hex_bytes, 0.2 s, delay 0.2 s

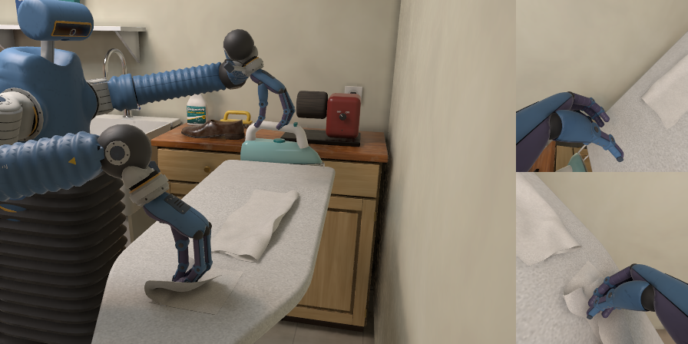R -120 397 702, -5 100 1, 97 5 -22, 0, tips 15 30 144, 23 44 142, 6 43 142, -11 43 137. L 33 244 1300, -2 100 0, -97 -2 24, 50, tips 15 -9 144, 23 -74 142, 6 -74 142, -11 -74 137. Camera 1294, 0 29 96, 100 -2 0

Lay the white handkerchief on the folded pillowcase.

7FF84E7427E880B8017938017BE7F87DD8357F57F88517F080B84E7EC7FA8037FD800800800927800800800800800800800800800800800800
